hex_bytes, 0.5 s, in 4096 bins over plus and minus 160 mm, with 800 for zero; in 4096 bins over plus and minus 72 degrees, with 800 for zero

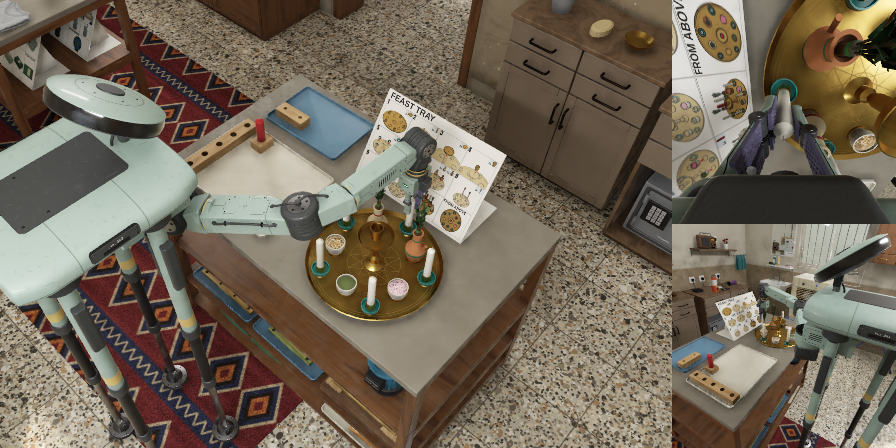R 223 1455 1251, 0 100 0, -65 0 -76, 18. Base. Camera 2377, 0 78 63, 100 -1 0

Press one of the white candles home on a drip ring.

800805852800800800ECC800800800
